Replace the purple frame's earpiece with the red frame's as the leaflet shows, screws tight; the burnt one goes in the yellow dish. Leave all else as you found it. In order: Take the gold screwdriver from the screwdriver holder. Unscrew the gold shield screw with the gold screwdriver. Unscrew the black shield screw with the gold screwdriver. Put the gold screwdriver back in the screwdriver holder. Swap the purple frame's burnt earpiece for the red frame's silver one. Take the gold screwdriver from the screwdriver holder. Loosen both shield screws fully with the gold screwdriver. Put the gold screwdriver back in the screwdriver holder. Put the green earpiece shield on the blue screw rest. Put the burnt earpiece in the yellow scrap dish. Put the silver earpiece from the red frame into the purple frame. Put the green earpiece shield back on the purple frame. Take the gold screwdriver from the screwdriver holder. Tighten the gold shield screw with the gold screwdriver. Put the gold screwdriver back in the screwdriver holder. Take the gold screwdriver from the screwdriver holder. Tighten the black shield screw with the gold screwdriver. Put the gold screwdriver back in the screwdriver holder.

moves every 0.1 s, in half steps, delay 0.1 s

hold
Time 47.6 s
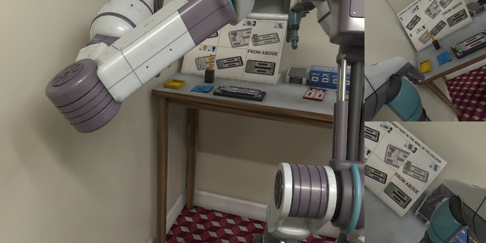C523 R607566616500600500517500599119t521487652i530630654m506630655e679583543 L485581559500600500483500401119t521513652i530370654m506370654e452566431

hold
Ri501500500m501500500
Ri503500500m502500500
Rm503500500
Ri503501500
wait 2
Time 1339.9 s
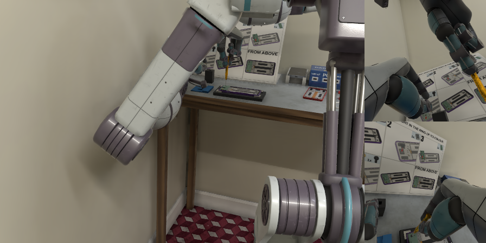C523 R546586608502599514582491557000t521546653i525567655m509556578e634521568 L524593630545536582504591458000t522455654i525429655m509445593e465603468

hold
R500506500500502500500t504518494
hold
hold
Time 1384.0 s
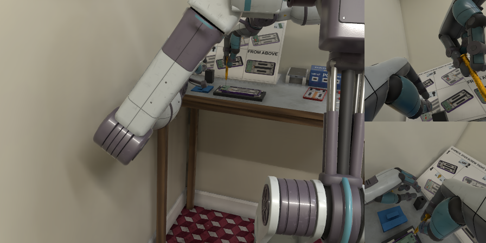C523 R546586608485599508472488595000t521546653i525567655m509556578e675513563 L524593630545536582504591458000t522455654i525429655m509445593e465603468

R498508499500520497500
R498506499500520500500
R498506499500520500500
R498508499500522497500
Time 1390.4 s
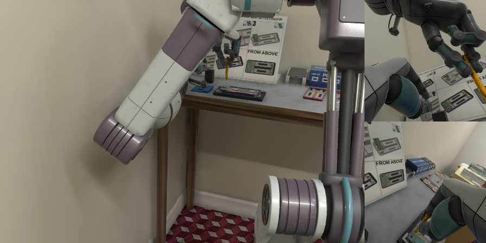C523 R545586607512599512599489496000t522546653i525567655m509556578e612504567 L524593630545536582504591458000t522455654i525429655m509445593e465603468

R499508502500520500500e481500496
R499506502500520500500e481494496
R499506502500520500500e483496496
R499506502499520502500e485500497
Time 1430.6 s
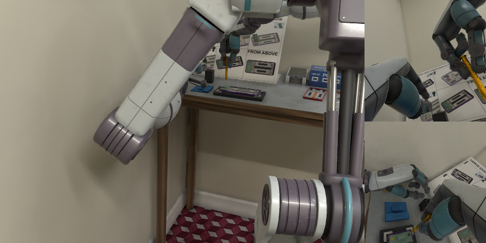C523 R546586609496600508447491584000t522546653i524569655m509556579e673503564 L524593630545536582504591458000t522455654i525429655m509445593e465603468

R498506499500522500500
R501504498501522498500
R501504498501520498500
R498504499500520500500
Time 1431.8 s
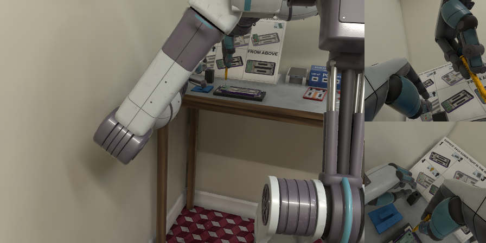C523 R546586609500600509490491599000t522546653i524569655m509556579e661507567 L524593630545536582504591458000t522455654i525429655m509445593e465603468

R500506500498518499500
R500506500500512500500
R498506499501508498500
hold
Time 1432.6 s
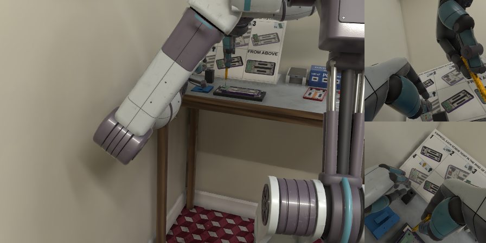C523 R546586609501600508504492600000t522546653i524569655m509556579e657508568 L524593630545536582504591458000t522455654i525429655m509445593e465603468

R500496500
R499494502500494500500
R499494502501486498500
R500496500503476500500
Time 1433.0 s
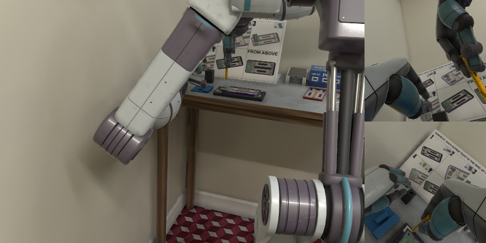C523 R546586609501600508502492600000t522546653i524569655m509556579e657508568 L524593630545536582504591458000t522455654i525429655m509445593e465603468

R498498499502468501500
R500500500499460502500
R502500501500452500500
R503498500500442500500
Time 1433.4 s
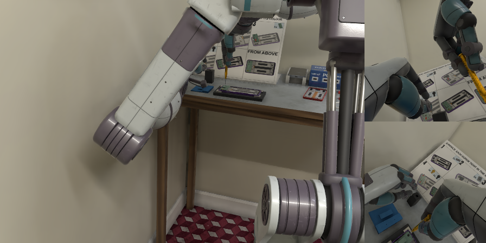C523 R545585609500600509475491597000t522546653i524569655m509556579e666504566 L524593630545536582504591458000t522455654i525429655m509445593e465603468

R504498501499436502500
R503498502498440503500
R502500501498446503500e530470489
R500500500498456503500
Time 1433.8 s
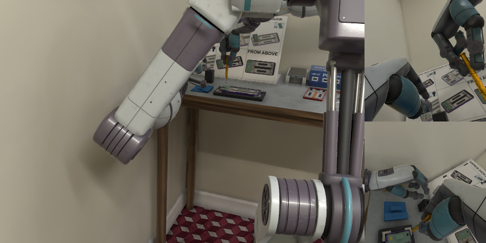C523 R546585609497600509440491580000t522546653i524569655m509556579e673501564 L524593630545536582504591458000t522455654i525429655m509445593e465603468

R499498502499464502500
R500502500499472502500
R500498503499480502500
R502502501499494502500
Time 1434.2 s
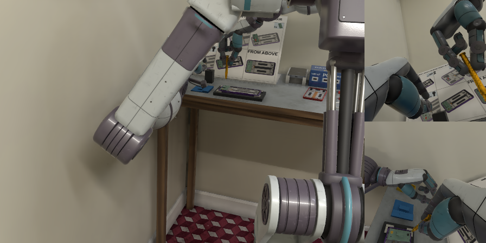C523 R545585609494600507421491560000t522546653i524569655m509556579e675495563 L524593630545536582504591458000t522455654i525429655m509445593e465603468

R500502500499504502500
R500504500499508502500
R500502500500508500500
hold
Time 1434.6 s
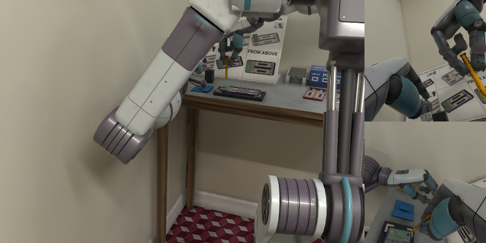C523 R546585609493600506421491560000t522546653i524569655m509556579e676495563 L524593630545536582504591458000t522455654i525429655m509445593e465603468

hold
R501502498
hold
R503504500
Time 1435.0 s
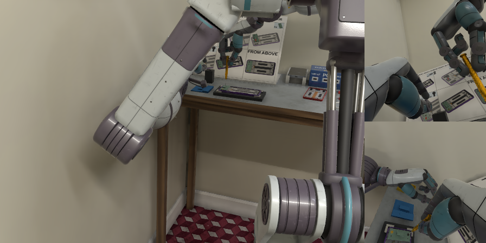C523 R546585609494600507422491561000t522546653i524569655m509556579e676496563 L524593630545536582504591458000t522455654i525429655m509445593e465603468

hold
hold
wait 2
R497500500
hold
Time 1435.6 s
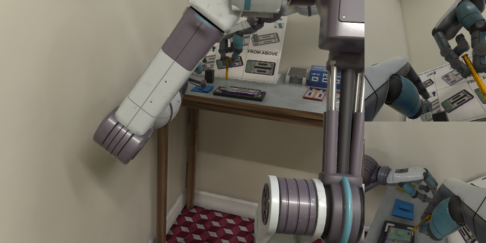C523 R546586609494600507422491561000t522546653i524569655m509556579e676496563 L524593630545536582504591458000t522455654i525429655m509445593e465603468

Rt505519494i504481493
hold
hold
hold
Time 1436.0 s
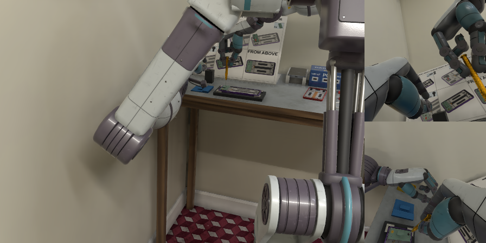C523 R546586609494600507422491561000t522546653i527569655m509556579e676496563 L524593630545536582504591458000t522455654i525429655m509445593e465603468

Ri500480491
hold
hold
R500502500t505520493i503482493
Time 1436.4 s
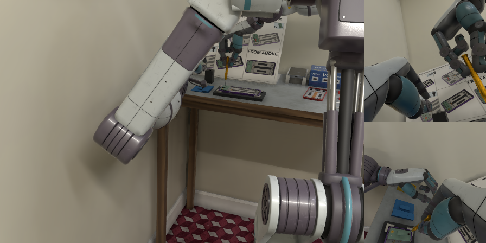C523 R546586609494600507422491561000t522545654i524568655m509556579e676496563 L524593630545536582504591458000t522455654i525429655m509445593e465603468

R500504500
R500504500
R500504500
hold
hold
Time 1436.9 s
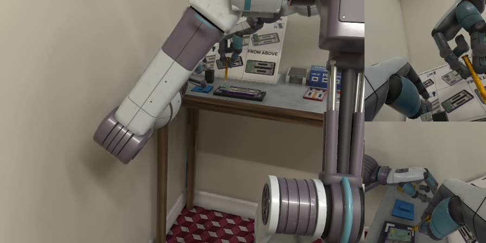C523 R546586609494600507422491561000t522546654i524569655m509556579e676497563 L524593630545536582504591458000t522455654i525429655m509445593e465603468

R500500500
R502498501
R502496501
R500496500
R498496499
hold
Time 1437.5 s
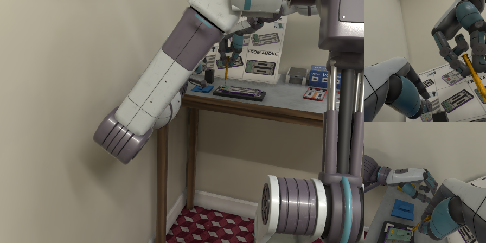C523 R546586609494600507422491561000t522546654i524569655m509556579e676496563 L524593630545536582504591458000t522455654i525429655m509445593e465603468

R500498500
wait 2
R500500500498500499500
hold
R500498500497500498500
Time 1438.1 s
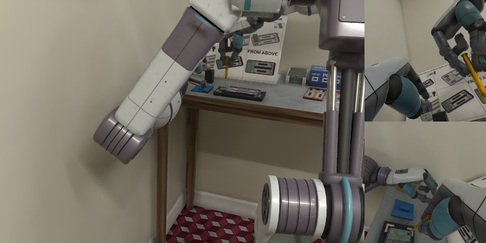C523 R546585609494600506422492562000t522546654i524569655m509556579e675496563 L524593630545536582504591458000t522455654i525429655m509445593e465603468

R500500500498500496500
R499500502498500496500
hold
hold
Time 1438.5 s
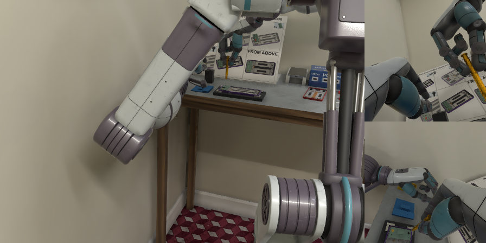C523 R546585609496600505421494562000t522546654i524569655m509556579e674494563 L524593630545536582504591458000t522455654i525429655m509445593e465603468

hold
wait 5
Rt503519493
hold
hold
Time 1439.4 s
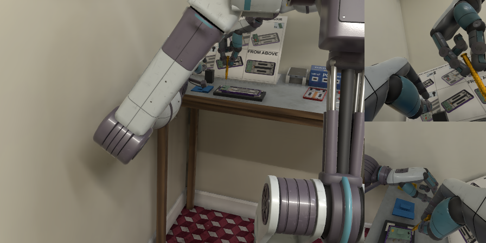C523 R546585609497600504421495562000t522546654i524569655m509556579e674494563 L524593630545536582504591458000t522455654i525429655m509445593e465603468

R500502500
hold
hold
R500502500
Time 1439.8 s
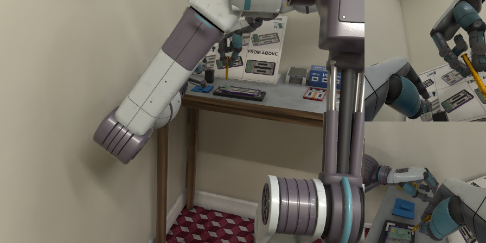C523 R546586609497600504421495562000t522546653i524569655m509556579e674494563 L524593630545536582504591458000t522455654i525429655m509445593e465603468

hold
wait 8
R499500502
hold
hold
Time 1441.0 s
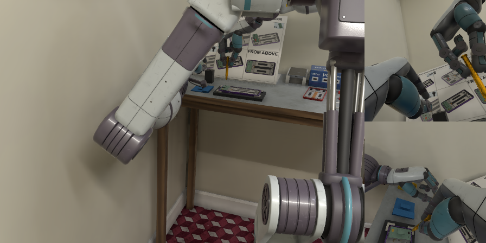C523 R546586609497600504421495562000t522546653i524569655m509556579e673494563 L524593630545536582504591458000t522455654i525429655m509445593e465603468

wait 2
R498500499
hold
R498502499
R500502500
hold
R502504501
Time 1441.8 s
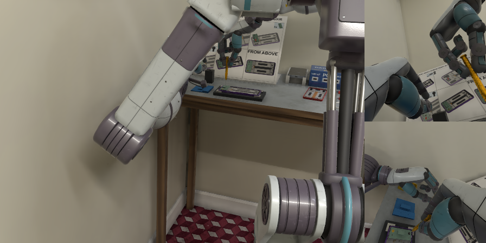C523 R546586609496600504421495562000t522546653i524569655m509556579e673494564 L524593630545536582504591458000t522455654i525429655m509445593e465603468

hold
R500504500
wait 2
R500504500500504500500
R500504500500508500500
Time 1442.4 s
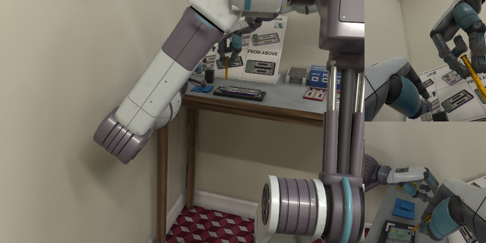C523 R546586609496600505422494562000t522546653i524569655m509556579e673495564 L524593630545536582504591458000t522455654i525429655m509445593e465603468

R501506498500512500500
R501504498500514500500
R501504498500518500500
R500504500500520500500
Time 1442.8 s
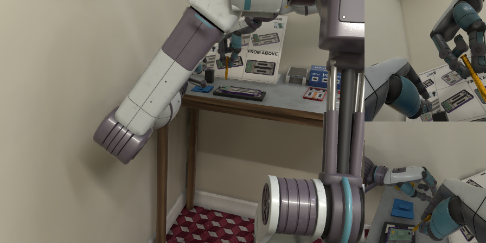C523 R546586609497600505427494568000t521546653i524569655m509556579e674496564 L524593630545536582504591458000t522455654i525429655m509445593e465603468

R498504499500522500500
R498504499500522500500
R500504500500522500500e491508503
R500504500500522500500
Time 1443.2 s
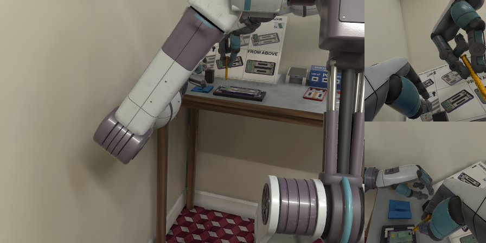C523 R545586609497600505438494578000t521546653i524569655m509556579e673500564 L524593630545536582504591458000t522455654i525429655m509445593e465603468

R500504500500520500500
R500504500500520500500
R501504498501520498500t506519494
R501504498501518498500
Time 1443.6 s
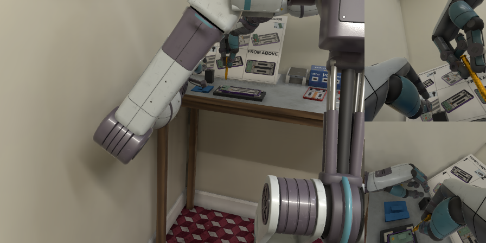C523 R546586609497600505450494587000t521546653i524569655m509556579e671501565 L524593630545536582504591458000t522455654i525429655m509445593e465603468

R501504498500514500500
R503504500500510500500
hold
hold
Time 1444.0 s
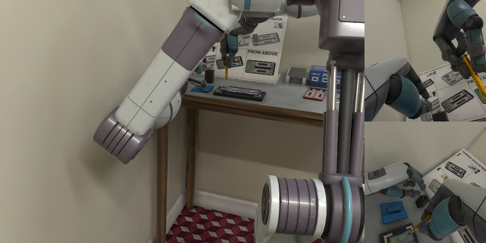C523 R546586609498600506460494591000t522546653i524569655m509556579e669502565 L524593630545536582504591458000t522455654i525429655m509445593e465603468

hold
R500506500500504500500
R500506500500508500500
R500506500498512499500
R500506500498516499500
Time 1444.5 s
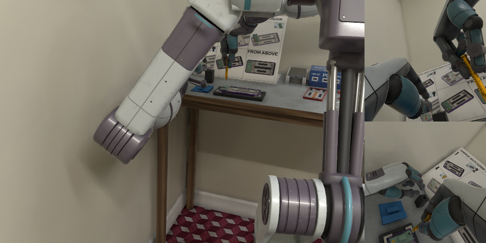C523 R546586609498600506463493593000t522546653i524569655m509556579e668503565 L524593630545536582504591458000t522455654i525429655m509445593e465603468

R500504500500520500500
R500504500500522500500
R500506500500522500500
R500506500500522500500
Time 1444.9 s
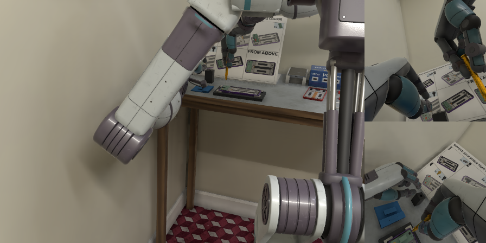C523 R546586609498600506475494597000t522546653i524569655m509556579e665504566 L524593630545536582504591458000t522455654i525429655m509445593e465603468

R500506500500522497500
R500506500500522497500
R500506500500522500500
R501506498500522500500
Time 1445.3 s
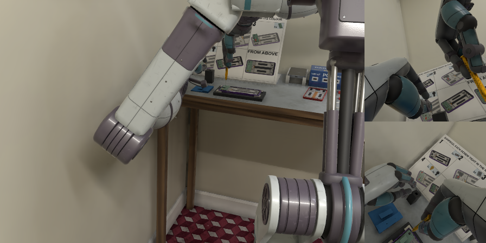C523 R546586609499600506491494599000t522546653i524569655m509556579e661505567 L524593630545536582504591458000t522455654i525429655m509445593e465603468

R501506498500522497500
R500506500500522497500
R498506499500522500500
R500506500500522500500
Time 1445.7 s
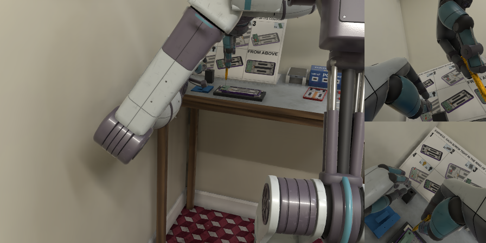C523 R546586608500600506507494600000t522546653i524569655m509556579e656506568 L524593630545536582504591458000t522455654i525429655m509445593e465603468

R500504500500522497500
R500504500500522497500
R500504500500520500500
R500504500500518500500
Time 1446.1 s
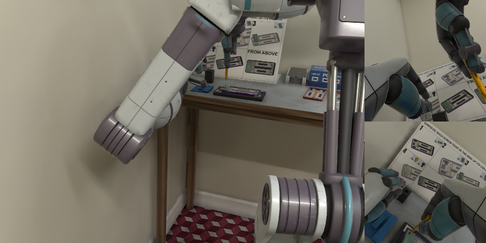C523 R546586608502600506523494597000t522546653i524569655m509556579e651508569 L524593630545536582504591458000t522455654i525429655m509445593e465603468

R500504500501514498500
R500504500500510497500
R500504500498506499500
hold
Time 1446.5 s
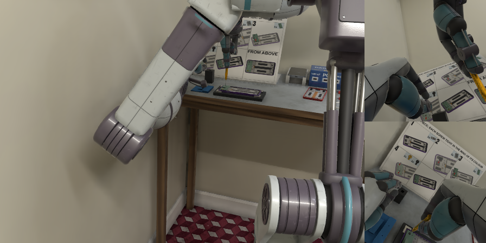C523 R546586608502600506532494594000t522546653i524569655m509556579e648509569 L524593630545536582504591458000t522455654i525429655m509445593e465603468

hold
R500504500500504500500
R500504500500508500500
R500504500500512500500
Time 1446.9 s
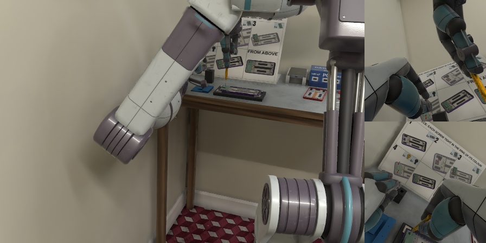C523 R546586608502600506535494594000t522546653i524569655m509556579e647509569 L524593630545536582504591458000t522455654i525429655m509445593e465603468

R500504500500514500500
R500504500501516498500
R500504500501520498500e481528499
R500504500498522499500e484548499
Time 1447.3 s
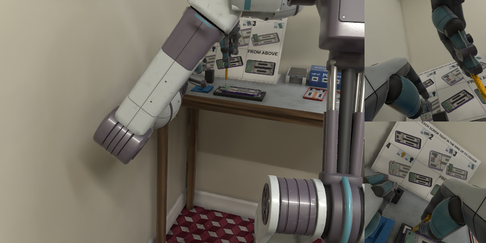C523 R546586608503600506544494590000t522546653i524569655m509556579e645510569 L524593630545536582504591458000t522455654i525429655m509445593e465603468

R500506500498520499500
R500506500500520500500
R498504499500520500500
R500506500501520498500
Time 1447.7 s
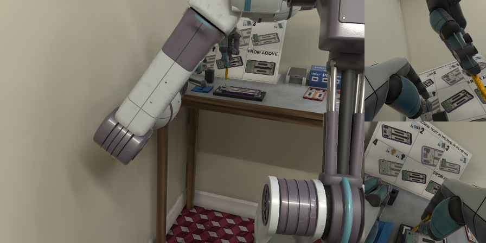C523 R546586608503600505557494582000t522546653i524569655m509556579e641517569 L524593630545536582504591458000t522455654i525429655m509445593e465603468

R500506500500520497500
R500504500498520499500
R500504500500522500500e481520496
R500504500500522500500
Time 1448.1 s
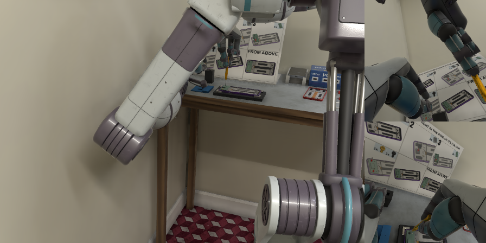C523 R546586608504600504568494573000t522546653i524569655m509556579e637519569 L524593630545536582504591458000t522455654i525429655m509445593e465603468

R500504500500520500500
R500506500500520497500
R502506501500520497500e478498500
R500504500500518500500e482484502
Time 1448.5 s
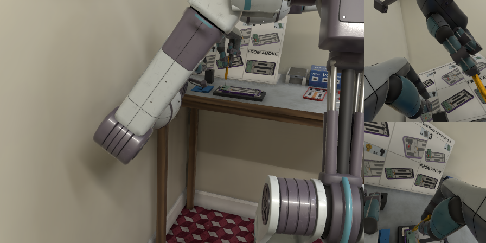C523 R546586608505600503578494562000t522546653i524569655m509556579e633522568 L524593630545536582504591458000t522455654i525429655m509445593e465603468

R501504498500516500500e484480501
R501504498500514500500e484484501
R502504501498510499500
hold
